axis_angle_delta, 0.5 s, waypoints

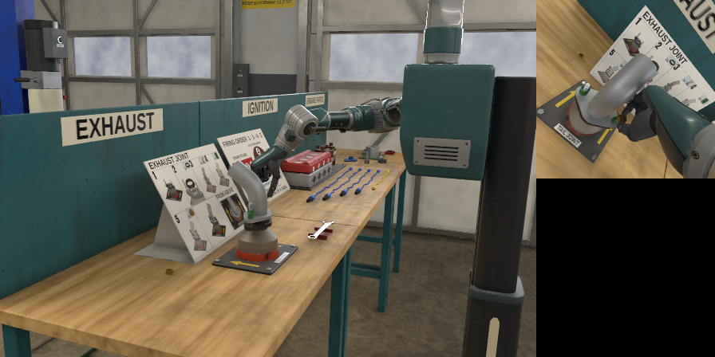R 496 -149 174, -5 -2 -100, 97 22 -6, 4, tips 15 34 124, 15 62 125, 7 45 63, -10 42 56, -22 41 51. Base. Camera -4 1110 491, 36 -91 -20, -93 -37 2

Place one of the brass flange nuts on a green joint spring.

position: 0.0 0.0 -0.4; rotation: 1.00 0.01 -0.01 0.7; gripper: 0.0; thumb: 0.1 0.9 -0.3; index: 0.1 -0.9 -0.3; middle: 0.0 -0.1 0.1; ring: -0.1 0.0 0.0; little: 0.0 0.0 0.0
base: 0.0 0.0 0.0
